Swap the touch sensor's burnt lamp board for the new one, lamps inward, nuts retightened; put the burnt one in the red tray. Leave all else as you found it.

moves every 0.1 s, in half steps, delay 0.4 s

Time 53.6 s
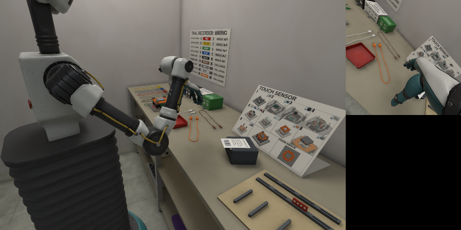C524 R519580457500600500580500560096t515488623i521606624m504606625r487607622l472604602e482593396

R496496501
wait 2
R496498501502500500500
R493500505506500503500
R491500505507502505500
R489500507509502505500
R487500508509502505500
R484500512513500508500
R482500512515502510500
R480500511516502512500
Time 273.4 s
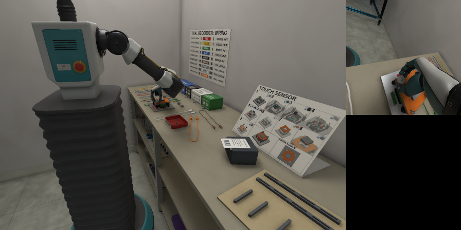C524 R470615570500600500410500545025t515527625i524567626m507567626r490540566l479539560e500564483

Rt501513497i499496498m499498498r500500498l500500498
R498498498500502500500t501513497i499495499r500500497l501500497
R498498498500528500500m500497498r500500497
R498498500500562500500m500496498r500500497l501501497
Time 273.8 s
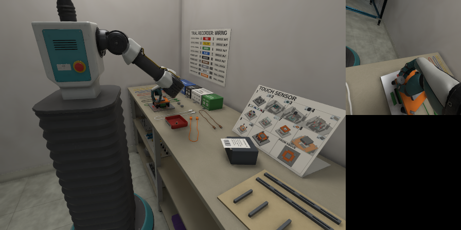C524 R470615570500600500411500545020t515527624i524563626m507561626r490540566l479539560e500564483

R498498500500584500500i499494498r500500497
R496496499500590500500t502509498r500500497l500500498
R496498499500590500500r500500497l500500498
R496498499500594500500
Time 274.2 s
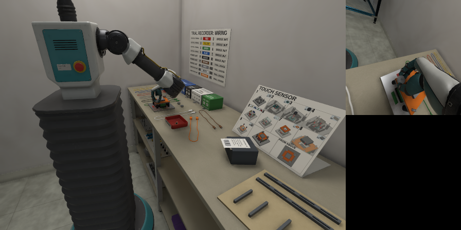C524 R470615570500600500417500555018t515530624i524563626m506563625r490540563l479539557e501563481

R496498499500600498500t502510498r500501497l500501498
R496498501500606498500
R496498501500610498500
R498498502500616498500m500496499r500501499l500501499
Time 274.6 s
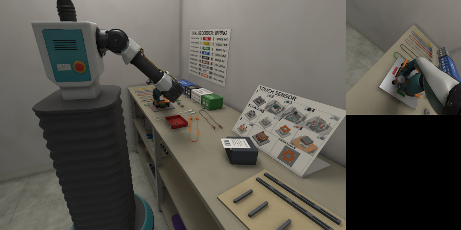C524 R470615570499600500471500596018t514530624i524563625m506562625r490540559l479540554e496570469

R498498502498618498500
R496498501498616498500
R498498502498616500500r499502499l500501499
R498498502498592500500t502505499i499497499m500498499r500501500
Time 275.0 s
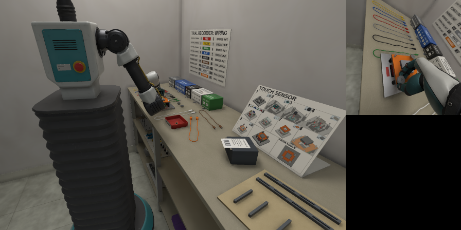C524 R470615570499600501545500589018t514529625i524563625m506562625r490541557l478541552e467587470

R498498502498550498500t501500500i500501500m500499500r500499500l500499500
Rt502498500i500503500m500502500l500499501
R496498499498502500500t502497500i500505500m500504500
Rt502495499i500507500m500508499r500500502l501500501
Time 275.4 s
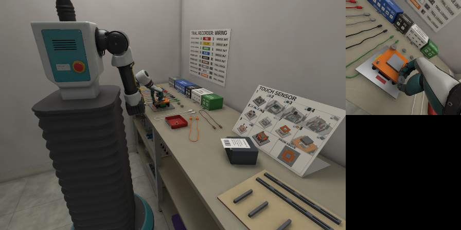C524 R470615570499600501593500536018t513528625i524562625m506562625r490543556l478542551e446590483

Rm500506500r500500504l501498503
Rt500498500r500499503l501498505
Rr500499506l500500504
Rt500501500l500500502
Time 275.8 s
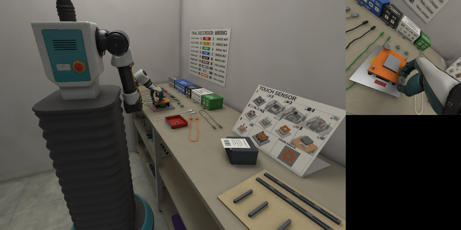C524 R470615570500600501596500529025t514525625i524566625m506565625r490541557l478541552e445590486

Rr500500504l500500502
hold
Rr500500502l500500502
hold
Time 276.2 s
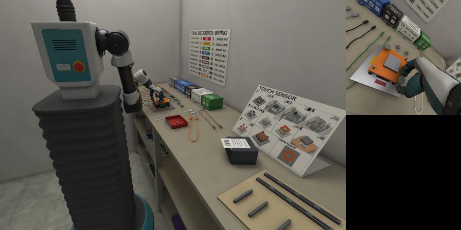C524 R470615570500600500596500529033t515522625i524570625m506570625r490540562l478540556e445590486

Rl501500501
hold
R498496498
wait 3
R498496498500456500500
R498494498500412500500
R501492496500386500500
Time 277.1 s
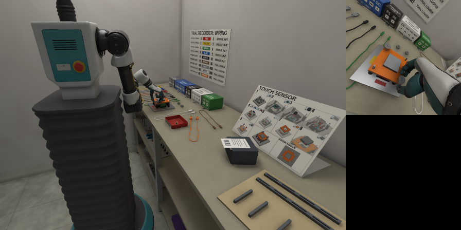C524 R470615570500600500596500529032t515523624i524570625m506570625r490540566l479539559e445590486

R500492498502384500500
R496494501502384502500
R496494501500384500500
R496496501500388500500
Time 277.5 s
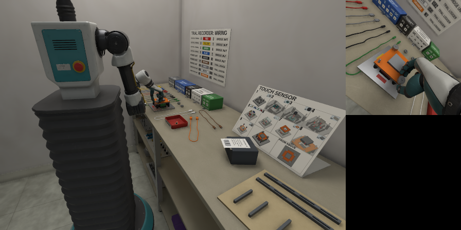C524 R470615570500600499579500562031t515523624i523569625m506570625r490540566l479539559e450591480

R496498499500394502500
R496500499499400504500
R498500500500408502500
R500500502500412502500
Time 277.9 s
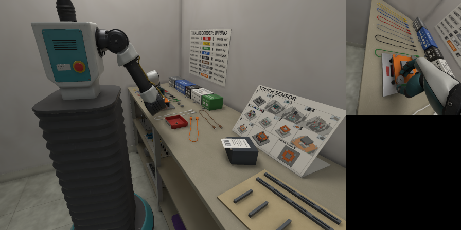C524 R470614570501600500501500600031t515523624i524570625m506570625r490540566l479539559e485579468

R500498502500412502500
R500498502500412502500t500501500i500499500m500499500
R498498502500432502500t500505500i500496500m500495500
R496498501500464502500
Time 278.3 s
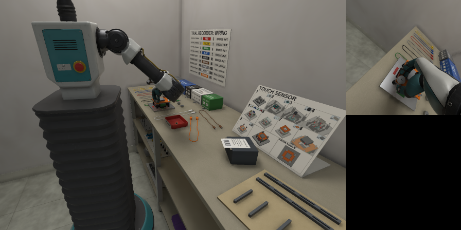C524 R470615570501600500440501580032t515523624i524570625m506570625r490540566l479539559e501564473

Rt500505500i500496500m500495500
Rt500499500i500496500m500495500
Rt500499500i500496500m500495500
Ri500495500m500499500
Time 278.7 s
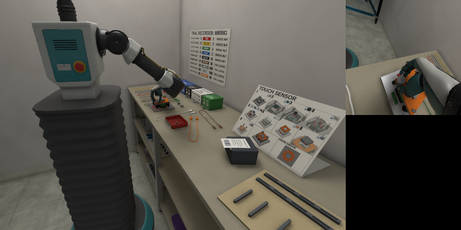C524 R470615570500600500411500546026t515526624i524567625m506567625r490540566l479539559e501563481

Ri500495500
Ri500495500
Rt500504499i499499499m500497499
Rt501507499i499498499m500495499r500500497l500500498
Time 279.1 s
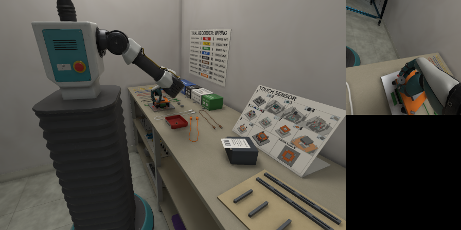C524 R470615570500600500410500544021t515526625i524561625m506563626r490540566l479539559e500564483

R500498498500522500500t500506499i499499499m500496499
R500498498500556500500i499497499r500500497l500500497
R500498498500582500500t500505499m499495498r500500497
R500496500500590500500t501505499i499496499r500500497l500500498
R500498500500590498500t502506499m499492497r500500497l501501498
R498498502500594498500r500500497l501501498
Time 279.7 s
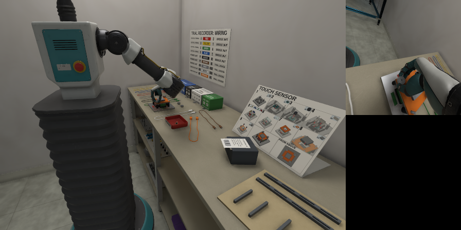C524 R470615570500600500415500553019t515528624i524561625m507563626r490540564l479539557e502562479

R498498500500598498500l500501498
R500498500500606498500r500501498l500500498
R502498500500612498500i499497499l500501498
R502498500500616498500t504506499r499501498
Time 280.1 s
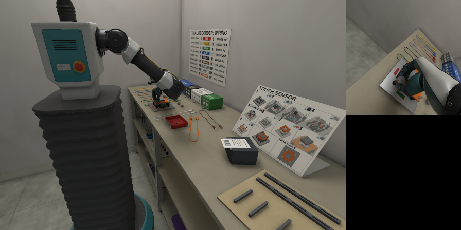C524 R470615570499600499453500588018t514529624i524561625m506564626r491540561l479540555e500566471

R498498500500616498500i499494498r499501499l500501499
R496498499498616498500
R496498499496616497500i498496499m500495498r500501499
R496496499498598498500t502504499i499497499m500497499
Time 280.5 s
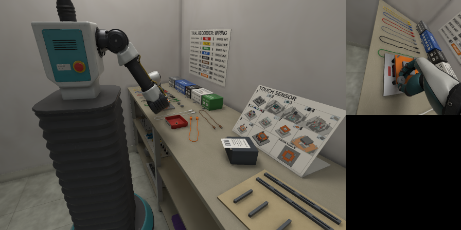C524 R470615570499600500532500595018t512529624i524562626m506563626r491541558l479541552e469587470

R496496499498558498500t502501500i500499500m500499500r500499500
Rt501498500i501502500m500500499r500499501
Rt500496500i500504500m500502499
Rt500493500i500508500m500506499r500500502l500499501
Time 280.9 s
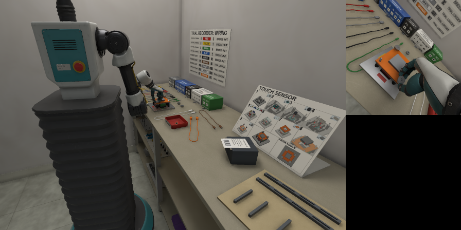C524 R470615570499600500590501544018t512529624i524562626m506562626r490542557l478542551e446590483

Rt501496500i499508500m500507500l500500503
Ri499505500m500504500r500501504l500499503
Ri499501500r500500504l501497504
Rl501498504
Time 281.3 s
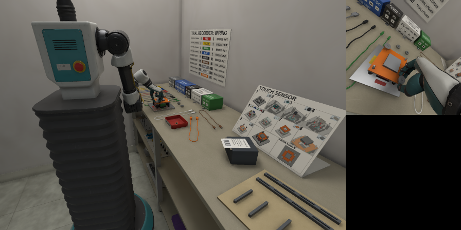C524 R470615570500600500596500528022t514527624i525564626m506565626r490541557l478542551e445590486

Ri500499500r500500502l501499503
Rr500500502
Rr500500502l500500502
Rr500500502
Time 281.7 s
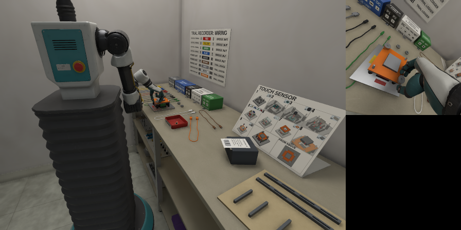C524 R470615570500600500596500529032t515523624i524571626m506571625r490541562l479539556e445590486

Rr500500502
R498486500
R500470500
R531464508502484500500
R570468518502464500500
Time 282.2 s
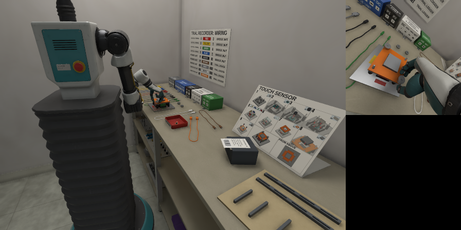C524 R470615570500600500596500529032t515523624i524570626m506570625r490541565l479539559e445590486

R606480525500448500500
R621488529500442500500
R623496529500440500500
R621502531500440500500
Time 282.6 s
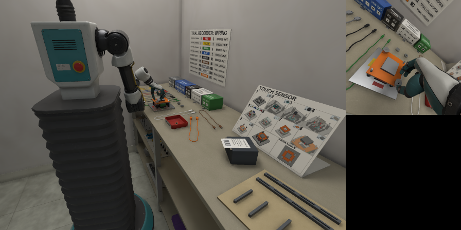C524 R476610572500600500592500539032t515523624i524570626m506570625r490541566l479539559e454589486

R613522530502440500500
R605544529502442500500
R576558519502452500500
R545558510504462501500
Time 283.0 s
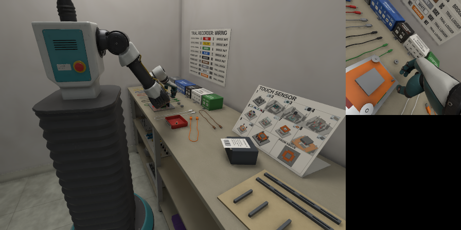C524 R498609577500600499573501569032t515523624i524570626m506570625r490541566l479539559e481579482

R518542504504478501500
R504518501502490498500
hold
hold
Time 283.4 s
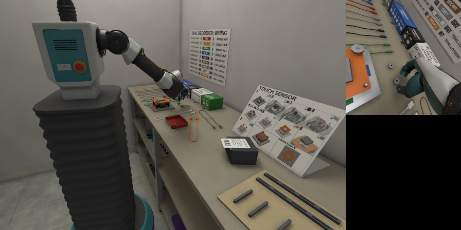C524 R516618582500600499543501590032t515523624i524570626m506570625r490541566l479539559e500565479

hold
R498510502
R497524504
R497528504
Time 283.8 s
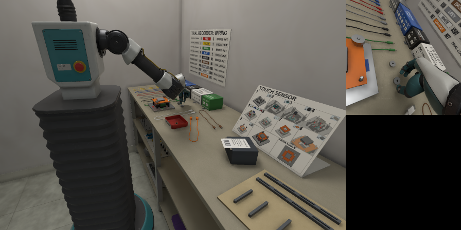C524 R518622583500600500536500593032t515523624i524570626m506570625r490541566l479539559e499565479

R498526500
R498518500
R498512500
R498504500
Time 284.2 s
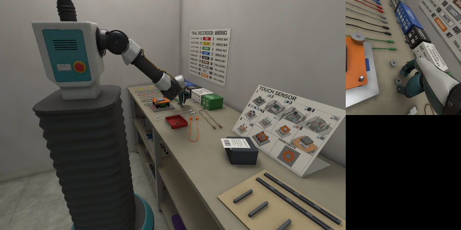C524 R518626583500600500536500593032t515523624i524570626m506570625r490541566l479539559e497567480

hold
hold
Rt500505500i500494500m500495500
hold
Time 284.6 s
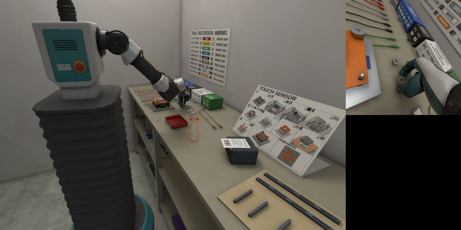C524 R518629583500600500536500593032t515523624i524570626m506570625r490541566l479539559e494570481

Rt500505500i500494500m500495500
Rt500504500i500494500m500495500
Rt500504500i500494500m500495500
Rt500499500i500499500m500497500
Rt501505499i499497499m500499499
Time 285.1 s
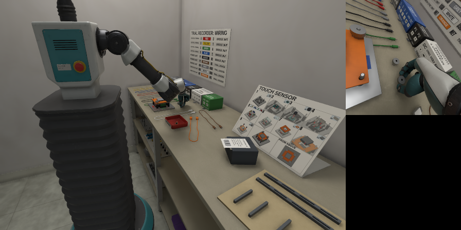C524 R518630583500600500536500593024t515527624i524566626m506567625r490541566l479539559e494570481

Rt501511497i499495498m500497498r500500497l500501498
Rt502515496i499493498m500495498l501500497
Rm500495498r500500497l501500497
Ri499492498m500493498r500500497l501501498
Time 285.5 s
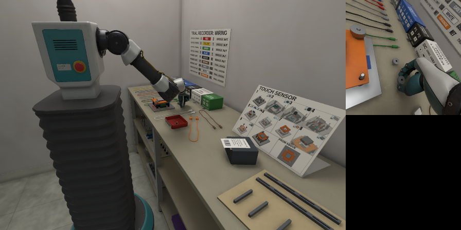C524 R518630583500600500536500593020t515527625i524562626m506563626r490541566l479539559e494570481

Rr500500497l500500498
Rr500500497l500500498
hold
R498486498t501514496r500501497l500501498
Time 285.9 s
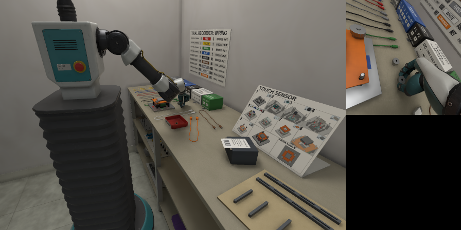C524 R518630583500600500536500593018t515530624i524562626m506563625r490541563l479539557e494570481

R498468498
R490442501500492500500
R475418505500474502500t502514496r499501498l500501498
R449410507500460502500
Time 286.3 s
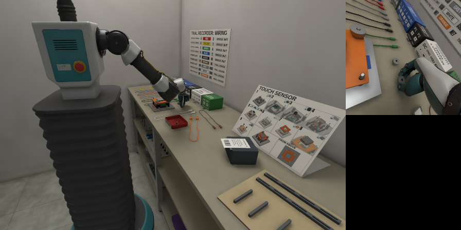C524 R518630583500600500536500593017t515529624i525561626m506563626r490540560l479539554e494570481

R422420511498452500500
R397444514498450500500
R386466519500450500500
R382486518500452502500
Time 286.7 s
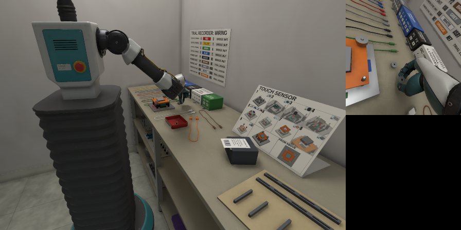C524 R515618584500600501526500596017t514529624i525561626m506563626r490542557l478541552e503561479

R378492518500450502500
R380496518500452500500
R380496518500452500500
R393498517500456500500
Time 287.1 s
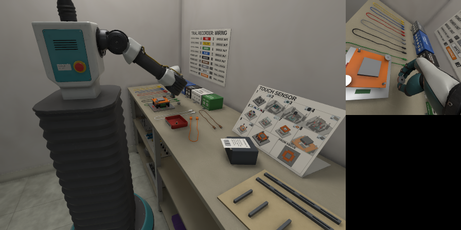C524 R498609586500600500497500600017t515529624i525561626m506563626r490542556l478541551e502561481

R407498513500462502500
R438502508500474500500
R471504502
Rt503513497m500493497r500501500l500501500
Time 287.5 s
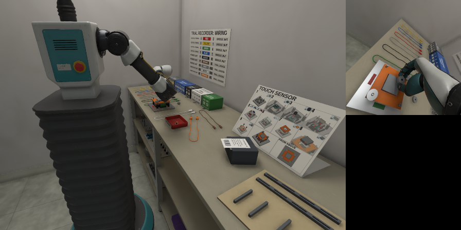C524 R472608590500600500461500592017t515529624i525561626m506563626r490542556l478541551e484575491

R500500498500500502500
hold
hold
hold
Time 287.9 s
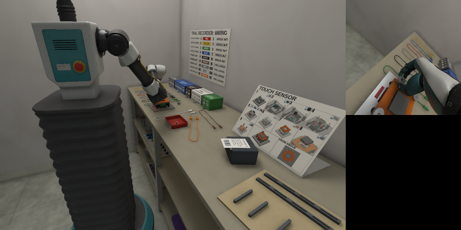C524 R461609591500600500447500585017t515529624i525561626m506563626r490542556l478541551e477578494

R496500499t502517495i498491497m499492497
R496504499t502518494m499492496
R496506497
R498506498
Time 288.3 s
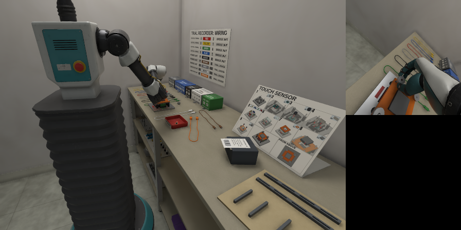C524 R462610591499600500447500585017t516529625i525561626m507562625r490543556l478542551e477578494

R498506498
R498506500
R498504500
hold
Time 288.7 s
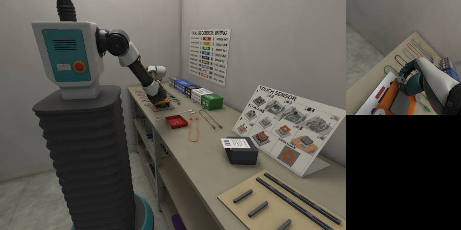C524 R461611591499600500447500585017t516530624i525561626m506562625r490543556l478542551e477578494

hold
R498500498
R498504498500500498500t501516495m500493497
R498506500
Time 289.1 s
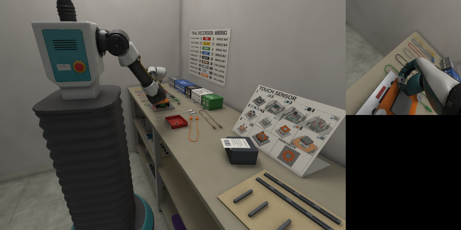C524 R461613591499600500447500585017t516530624i525561626m506562625r490543556l478542551e476579494

R498504500500508500500
R498502500500544500500
R498498500500584500500t501515496i498492497
R498498500500608498500
R498498500500612498500t502513497i498494498m500495498
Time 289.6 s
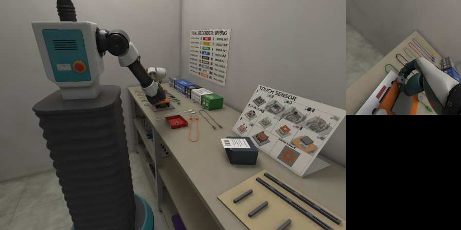C524 R461614591500600500447500585017t515529624i525561626m506562625r490543556l478542551e476579494

R498498500500582498500t501505499i499497499m500498499
R498498498500538498500t501499500i500501500m500501500
Rt501497500i501503500m500502500
Rt501496500i501505500m500504500
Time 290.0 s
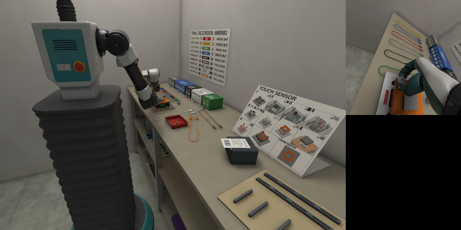C524 R461614591499600500501500600017t514529624i524560625m506562625r490543556l478542551e465585490

Rt500494500i500510500m500507500r500499502l501498502
Rt500497500i499508500m500505500r500498506l500499503
R496496499t500499500i499504500r500499505l501498505
Rr500499503l500499503
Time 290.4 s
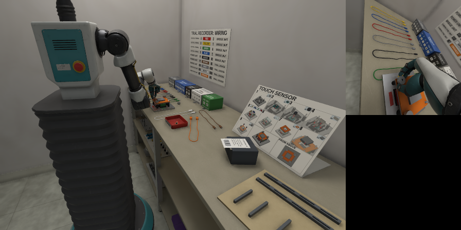C524 R461614591500600500527500596022t515527624i525563626m507565625r490543556l478542551e455587491

R498498500508500497500r500500502
R500498500517500494500r500500502l500500502
R498498500515500496500r500500502
Rr500500502
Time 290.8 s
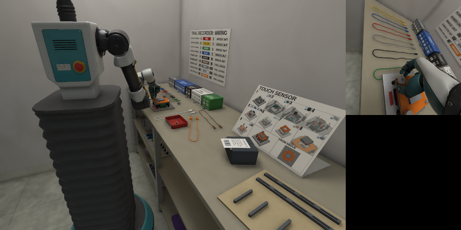C524 R461614591500600500527500596032t515523624i524571626m507570625r490541561l478540555e455587491

Rr500500502l501500502
hold
R498498498
R495498505r500499501l500499501
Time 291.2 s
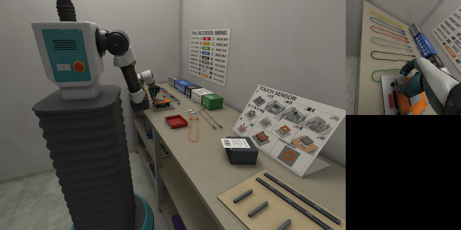C524 R461614592502600508527492596032t515523624i524570626m507570625r490541564l478540558e454589487

R485498524
R480498544
R499496552
R522496545t501506499
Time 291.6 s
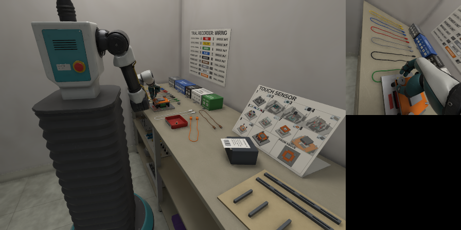C524 R461614592502600508527492596032t515523624i524570626m507570625r490541565l479540559e454589487

R543496522502500498500t499508499
R546498490
R532498458t495503500
R506498444t494499500
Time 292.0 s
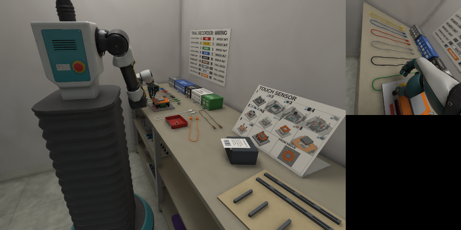C524 R460615601502600508527492596035t518520625i524570626m507570625r490540566l478539560e451586496

R475500448t495494501
R453500471t499490502
R449500507t502489502
R465498538t507493501
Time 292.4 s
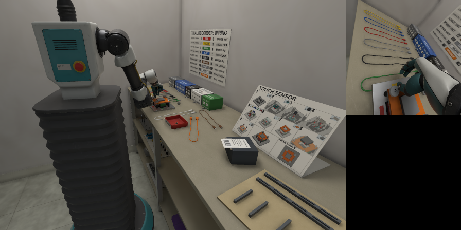C524 R467614597502600509527491596022t514533623i524570626m507570625r490540566l478539560e458587491

R495498554t509499500
R524498548t507505500
R545498524t503508499
R548498490t499509499
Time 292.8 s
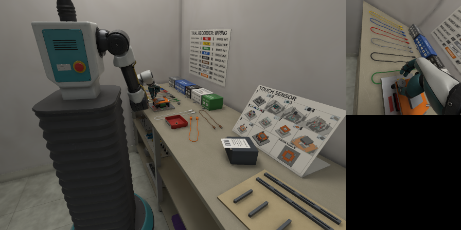C524 R460615594502600509527491596037t508518625i524570626m507570625r490540566l478539560e452588489

R532496458t495506499
R504498442t493500500
R473500446t493494501
R454502469t496488503
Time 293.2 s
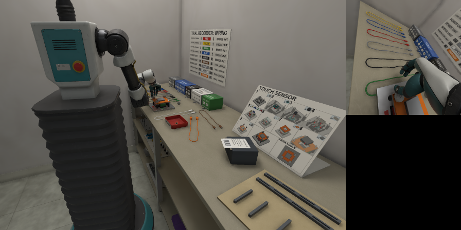C524 R464615602502600509527491596032t522523624i524570626m507570625r490540566l478539560e453586496

R449502505t501485504
R461500535t508489503
R493498553t510497501
R523498550t508504500
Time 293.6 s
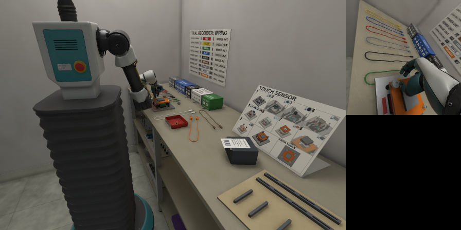C524 R465614594503600509527491596021t509534621i524570626m507570625r490540566l478539560e457587489

R545498522t503506499
R546498488t499507499
R530498456t495504499
R504500442t492499500
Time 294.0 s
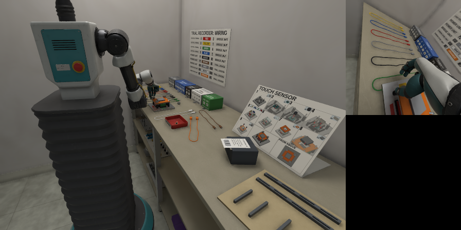C524 R459615600502600508527491596040t517515625i524570626m507570625r490540566l478539560e450587493

R473502446t492493501
R459502462t495486503
R464502481t501484503
Rt506489502
